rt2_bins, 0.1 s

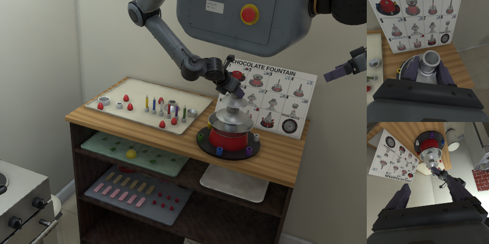R 376 -182 429, 7 76 -64, -100 9 0, 94. L 380 167 241, 75 -16 -65, -20 -98 0, 44. Base. Camera -896 -429 861, 73 48 -49, 58 -81 7

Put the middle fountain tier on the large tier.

0 128 128 128 128 128 128 0 128 128 125 128 128 128 162 128 128 128
